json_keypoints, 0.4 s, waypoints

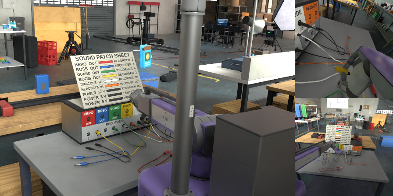R 731 -201 114, 36 1 -93, -11 -99 -6, 0, tips 17 35 105, 19 58 104, 7 33 70, -8 29 64, -17 31 56. Base. Camera -680 690 751, 81 -51 -28, -52 -85 4
{"arm": {"points": [687.7, -203.0, 226.3, 731.8, -191.5, 114.9, 729.5, -211.3, 113.7], "thumb": [17.0, 35.5, 104.5], "index": [18.9, 58.0, 103.5], "middle": [6.6, 32.7, 70.3], "ring": [-7.8, 29.1, 63.9], "little": [-17.0, 31.0, 56.5]}, "base": [0.0, 0.0, 0.000]}

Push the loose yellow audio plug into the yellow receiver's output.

{"arm": {"points": [801.0, -199.8, 239.0, 838.2, -171.7, 128.0, 841.6, -191.3, 126.0], "thumb": [19.9, 53.4, 92.0], "index": [22.9, 42.0, 93.5], "middle": [6.6, 32.7, 70.1], "ring": [-8.3, 29.4, 63.2], "little": [-16.9, 31.1, 57.3]}, "base": [0.0, 0.1, 0.000]}
